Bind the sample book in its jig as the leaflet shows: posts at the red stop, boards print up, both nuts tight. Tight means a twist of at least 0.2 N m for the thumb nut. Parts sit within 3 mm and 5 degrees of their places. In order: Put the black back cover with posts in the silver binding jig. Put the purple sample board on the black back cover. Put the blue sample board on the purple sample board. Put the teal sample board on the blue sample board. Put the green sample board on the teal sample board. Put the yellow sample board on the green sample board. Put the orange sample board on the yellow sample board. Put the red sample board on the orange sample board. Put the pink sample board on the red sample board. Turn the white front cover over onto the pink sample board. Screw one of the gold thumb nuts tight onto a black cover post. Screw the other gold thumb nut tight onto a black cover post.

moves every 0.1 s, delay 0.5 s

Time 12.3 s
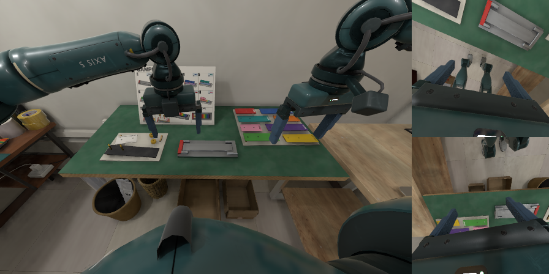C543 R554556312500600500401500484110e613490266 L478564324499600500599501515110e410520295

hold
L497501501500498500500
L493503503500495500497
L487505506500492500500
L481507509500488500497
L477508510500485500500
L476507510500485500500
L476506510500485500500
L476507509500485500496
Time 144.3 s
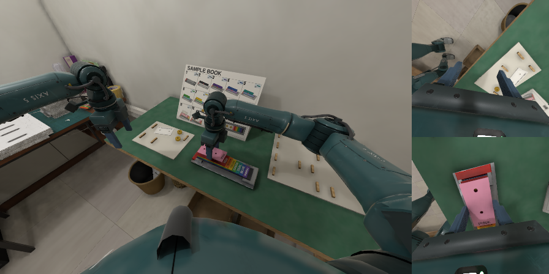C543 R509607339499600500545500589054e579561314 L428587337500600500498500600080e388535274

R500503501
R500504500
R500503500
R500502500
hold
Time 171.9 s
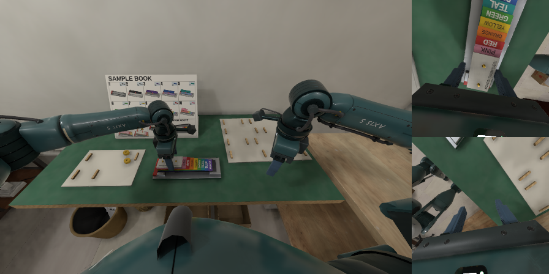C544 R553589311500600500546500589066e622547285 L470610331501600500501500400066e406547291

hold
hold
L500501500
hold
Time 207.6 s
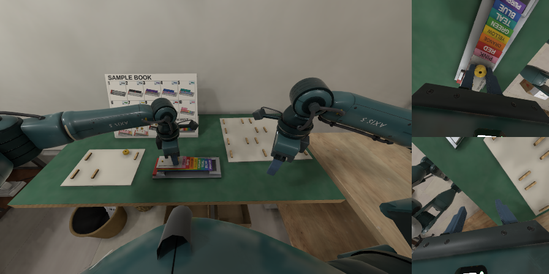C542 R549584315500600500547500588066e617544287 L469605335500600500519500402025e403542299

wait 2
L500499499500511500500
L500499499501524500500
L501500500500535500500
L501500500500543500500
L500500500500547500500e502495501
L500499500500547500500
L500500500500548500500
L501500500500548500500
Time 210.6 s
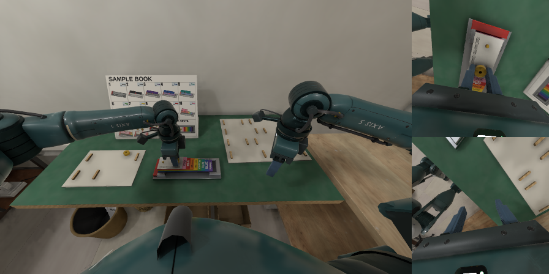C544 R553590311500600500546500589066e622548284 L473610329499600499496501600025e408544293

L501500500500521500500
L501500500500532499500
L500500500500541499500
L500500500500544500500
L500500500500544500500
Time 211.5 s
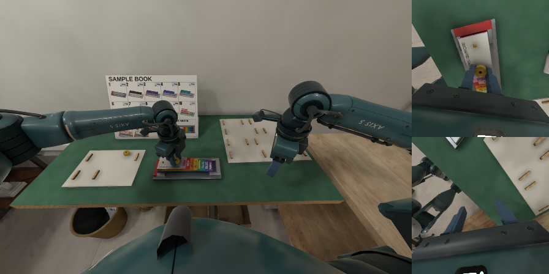C544 R553590311500600500546500589066e622548284 L473610329500600500550501587025e408544293

L500500500500545500500
L500500500500544500500
L500500500500544500500
L500500500500543500500
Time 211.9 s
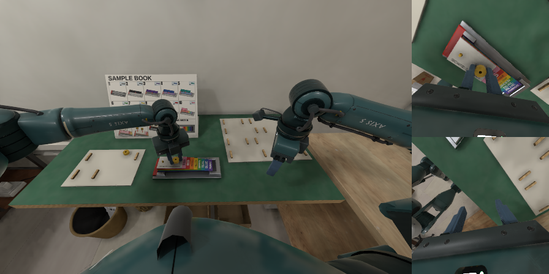C544 R553589311500600500546500589066e622547285 L473609329499600500593501537025e408542293

L500500500500536500500
L500500500500527500500
L500500500500515500500
hold
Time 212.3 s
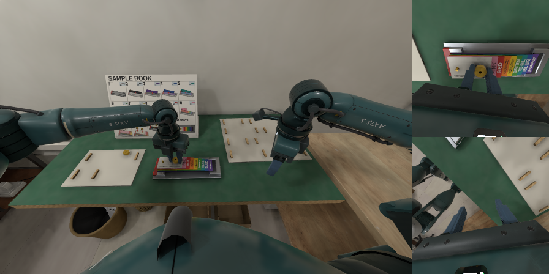C544 R553589311500600500546500589066e622547285 L473609330500600500596501470025e408542293

hold
hold
hold
hold
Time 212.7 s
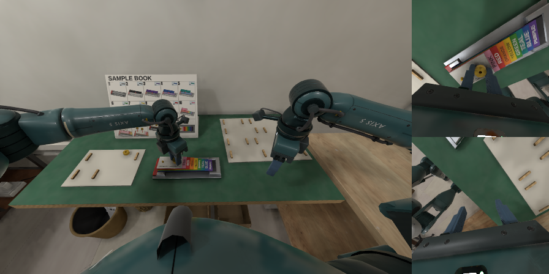C544 R553589311500600500546500589066e622547285 L473609330500600501571501429025e408542293

hold
L500500500500500500514
L500500500500500500510
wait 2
L500500500500494500500
L499500500500483500500
L499500500500470500500
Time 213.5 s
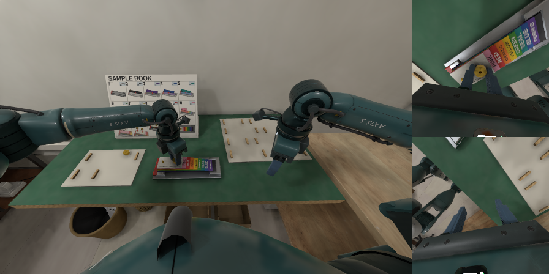C544 R553589311500600500546500589066e622547285 L473609330500600501569501428030e408542293

L500500500500458500500
L501500500500452500500e502498501
L500500500500450500500
L500500500500450500500
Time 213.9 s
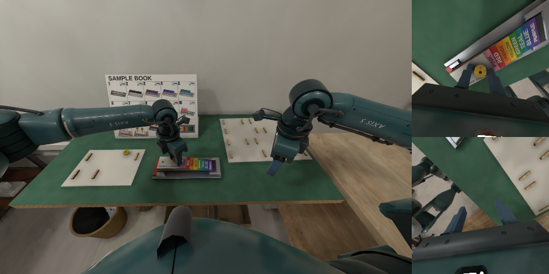C544 R553589311500600500546500589066e622547285 L473609330500600501572501431035e408542293

L500501499500450500500
L501500500500450500500
L501499500500450500500
L501499500500450500500
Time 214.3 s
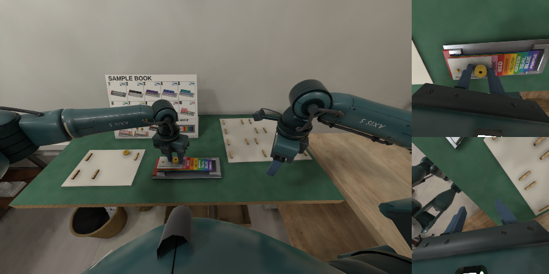C544 R553589311500600500546500589066e622547285 L473609330499600500598501481035e408542293

L501500500500450500500e501498501
L501500500500450500500
L500499500500450500500
L500499500500450500500
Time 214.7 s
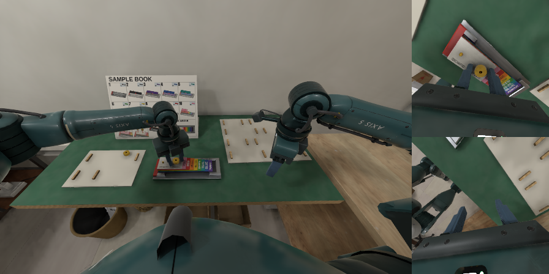C544 R553590311500600500546500589066e622548284 L473610329499600500584501555035e408544293

L500501500500450500500
L500501500500450500500
L499500500500450500500
L499500501500450500500
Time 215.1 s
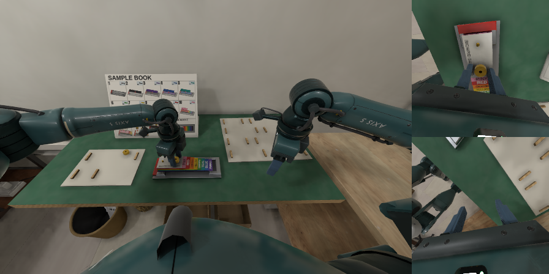C544 R553588311500600500546500589066e622547285 L473609329500600499522501597035e409542293

L499500501500451500500
L500500500500450500500
L500500500500449500500e500498500
L499500500500449501500
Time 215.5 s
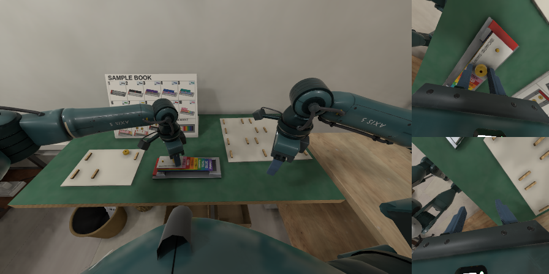C544 R553588311500600500546500589066e622547285 L474608329500600499449501586035e408543293

L499500500500450501500
L500500500500451500500
L500500500500451500500
L500500499500450500500
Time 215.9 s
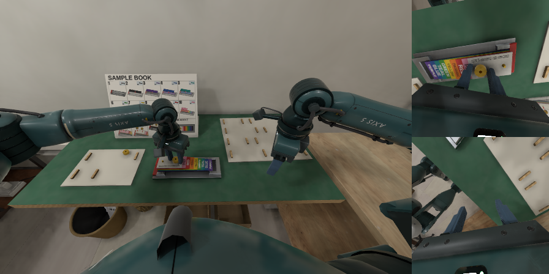C544 R553588311500600500546500589066e622547285 L473608329501600500404501528035e408544293

L500500500500450500500
L500500500500450500500
L500500500500450500500
L500500500500455500500e500499500
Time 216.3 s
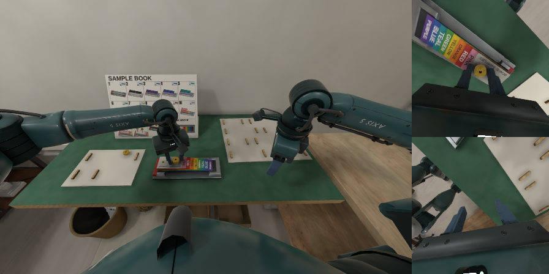C544 R553589311500600500546500589066e622547285 L473609330500600500408500462035e408545293

L500500500500464500500
L500500500500476500500
L500500500500490500500
L500500500500498500500
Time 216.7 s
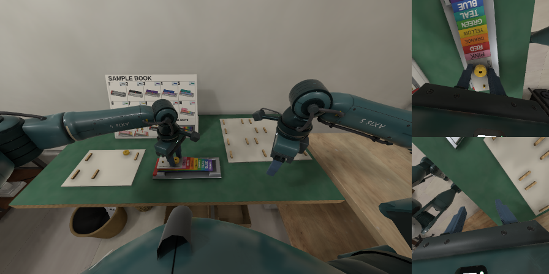C544 R553589311500600500546500589066e622547285 L473609330500600500468501405035e408546293

hold
hold
hold
hold
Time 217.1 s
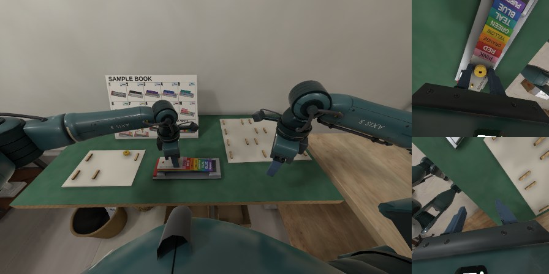C544 R553589311500600500546500589066e622548285 L473610330500600501522501402035e408546293

L500500500500500500496
hold
L500500500500500500496
hold
L500500500500500500496
hold
L500500500500500500496
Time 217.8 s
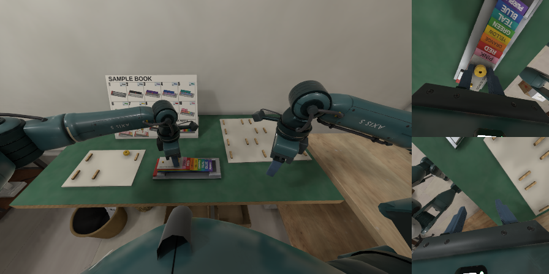C544 R553589311500600500546500589066e622547285 L473610330500600501524501403031e408546293

hold
hold
hold
hold
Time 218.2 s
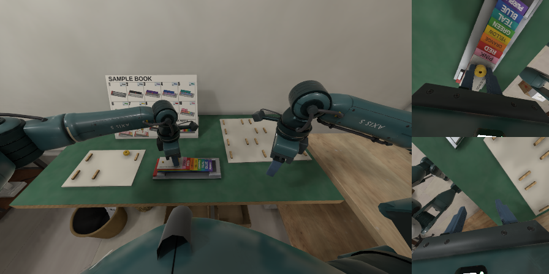C544 R553589311500600500546500589066e622547284 L473610330500600501524501403025e408546293

hold
L500500500500510500500
L500500500500522500500
L500499500500533500500
L500499500500541500500
L500500500500544500500
L500500500500545500500
L500500501500545500500
L500499501500545500500
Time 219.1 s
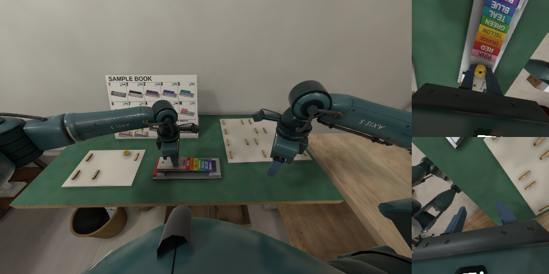C544 R553589311500600500546500589066e622547285 L473610330500600501502501400025e408546293

L500500500500545500500
L501500500500543500500
L501500500500536500500
L500500500500527500500
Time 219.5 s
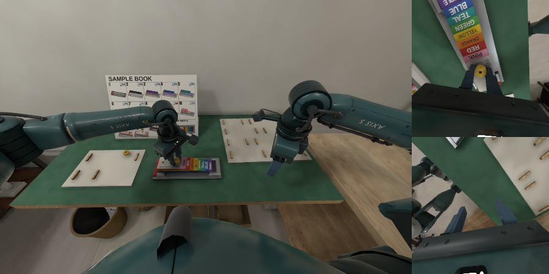C544 R553589311500600500546500589066e622547285 L473610330501600500439501421025e408546293

L500500500500515500500
hold
hold
hold
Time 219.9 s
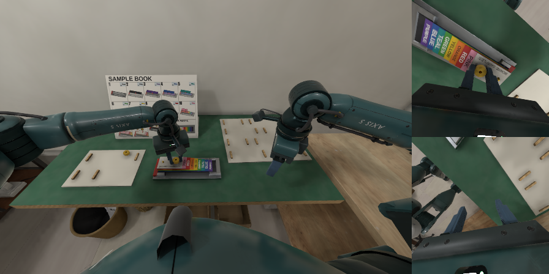C544 R553589311500600500546500589066e622547285 L473610330501600500403501474025e408546293

hold
hold
hold
L501500499500510500500
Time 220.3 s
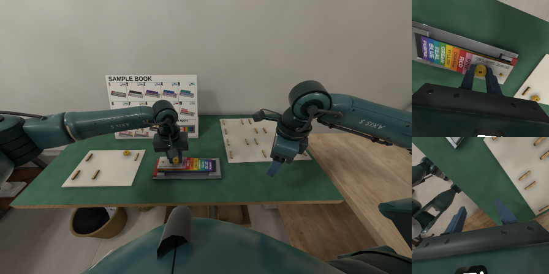C544 R553589311500600500546500589066e622547285 L473610330501600500400501493025e408545293

L501500499500521500500
L500500500500530500500
L500500500500537500500e501495501
L500500500500540500500
L500500500500541500500
L501500500500541500500
L501501500500541500500
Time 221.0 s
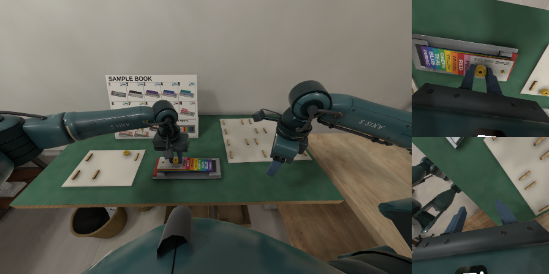C544 R553589311500600500546500589066e622547284 L473610329501600500401501515025e408545293

L501501500500542500500
L501501500500542500500
L502500500500541500500
L502500499500540500500
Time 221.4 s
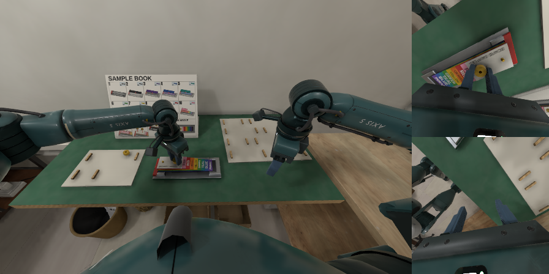C544 R553589311500600500546500589066e622547285 L473609329500600499427501568025e408544293

L502500499500534500500
L502500499499525500500
L502500499499513499500
L502500499500504499500
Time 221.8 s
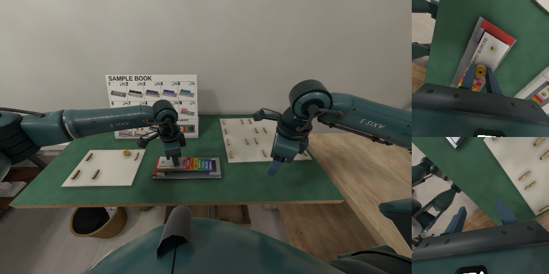C544 R553589311500600500546500589066e622547285 L473609329500600499482501598025e408544293

hold
hold
hold
hold
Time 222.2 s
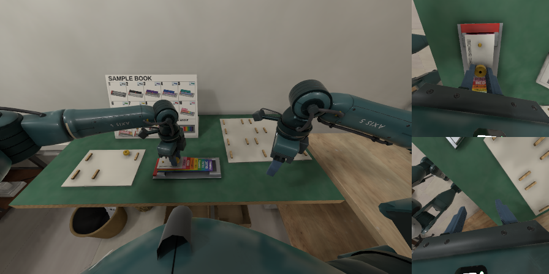C544 R553589311500600500546500589066e622547285 L473609329499600499526501597025e409543293

hold
L502500500500511500500
L502500500500523500500
L501500500500533499500
L501500500499541499500
L501500500500545500500
L501500500500546500500
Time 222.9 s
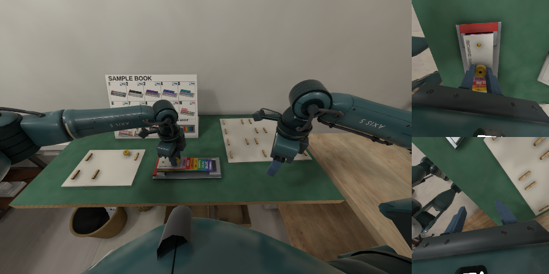C544 R553589311500600500546500589066e622547285 L473609329499600500528501596025e408543293

L501500500500545500500
L501500499500546500500
L501500499500546500500e500497500
L501500500499545500500
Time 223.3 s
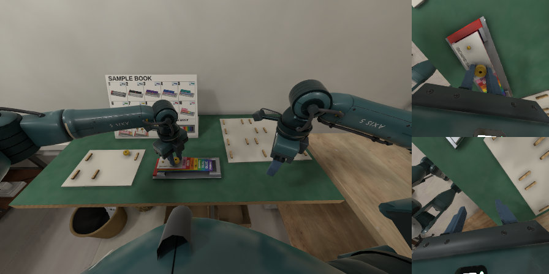C544 R553589311500600500546500589066e622547285 L473609329499600499569501573025e408543293

L500500500499546500500
L500500500500544500500
L500499499500537500500
L500499499500528500500
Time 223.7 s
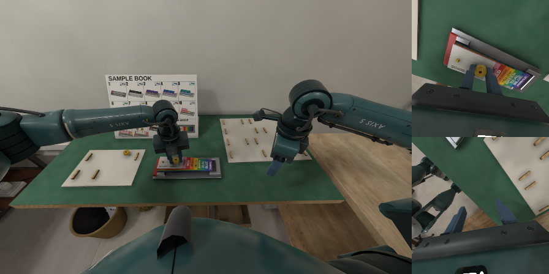C544 R553589311500600500546500589066e622547285 L473609329499600500599501511025e408543293

L500500500500515500500
hold
hold
L500499499500500500500
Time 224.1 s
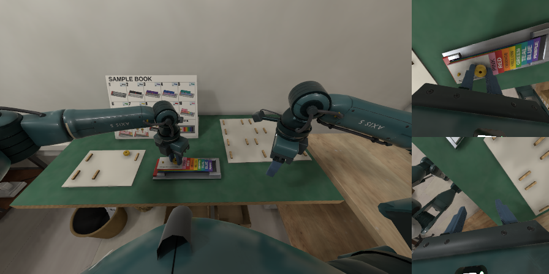C544 R553590311500600500546500589066e622548284 L473610330499600500584501446025e408543293

hold
hold
hold
L500500500499500500514
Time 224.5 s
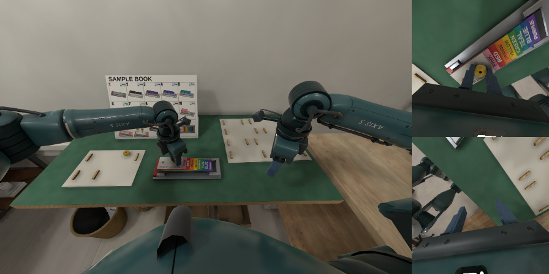C544 R553590311500600500546500589066e622548284 L473610330499600501567501426025e408543293

L500500500499500500510
hold
L500500500
L500500500500494500500
L500500500500483500500
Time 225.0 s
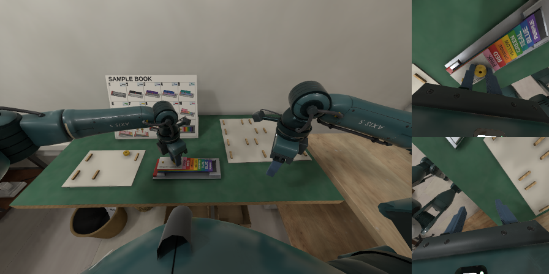C544 R553590311500600500546500589066e622548284 L473610330499600501567501426025e408543293

L500500500500470500500
L500500500501458500500
L501500500501452500500e500499500
L501500500500450500500
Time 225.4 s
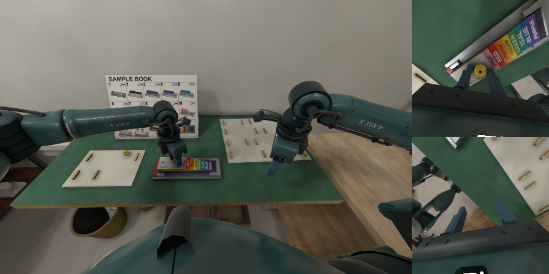C544 R553590311500600500546500589066e622548284 L473610330499600500568501427035e409543293

L500500500500450500500
L500500500500450500500
L500499500500450500500e499497500
L500500500500450500500
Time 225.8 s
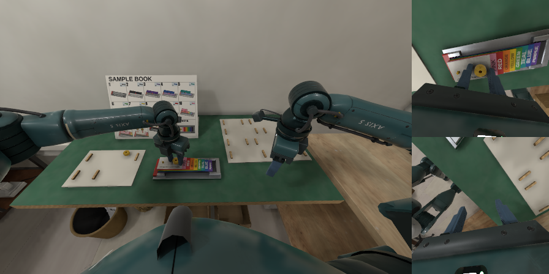C544 R553590311500600500546500589066e622548284 L473610329499600501595501469035e408543293

L500500500500450500500
L500499500500450500500
L500500500500450500500
L500500500500450500500
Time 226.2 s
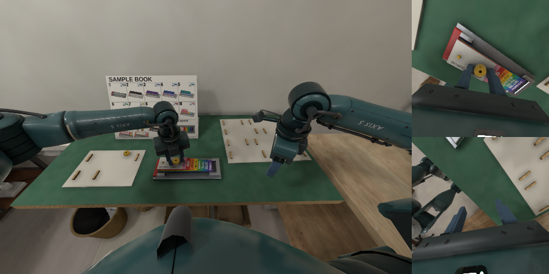C544 R553590311500600500546500589066e622548284 L473610329499600500594501535035e408544293

L500500500500450500500
L500501500500450500500
L500501501500450500500
L499500501500450500500
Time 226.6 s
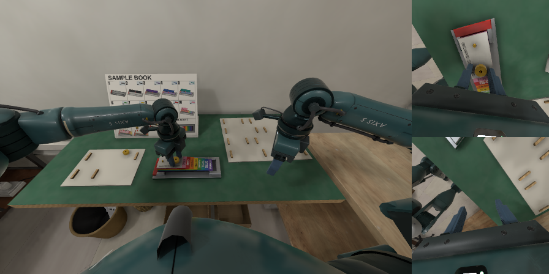C544 R553588311500600500546500589066e622547285 L473608329499600499544501590035e408542293

L499500501500450501500
L500499500500450501500
L500499500501450500500
L499500500501450500500e498498499
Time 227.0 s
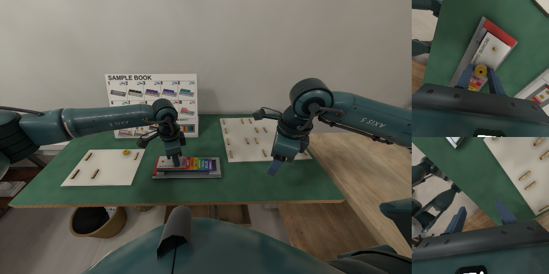C544 R553588311500600500546500589066e622547285 L473609329500600499461501592035e408543293

L499500500500451500500
L500500501500450500500
L500501501500449500500
L500500500500450500500
